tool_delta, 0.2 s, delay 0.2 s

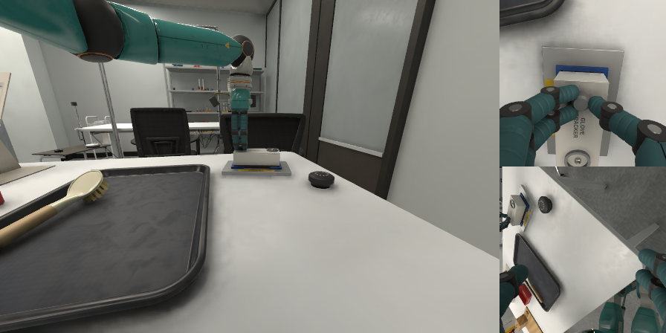R 369 -40 128, -47 77 44, 56 64 -52, 109, tips 0 -64 145, 12 63 146, -12 62 147. L -25 94 525, 0 100 0, 5 0 100, 8, tips 0 14 145, 12 -12 147, -12 -12 147. Base. Head 22 17. Camera 923, 0 30 96, 100 0 0

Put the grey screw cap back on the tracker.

R500500500500500500499t500500500i500500500m500499500 L500500506500500500492t500488495i500510496m500509497 B500500500 E501499
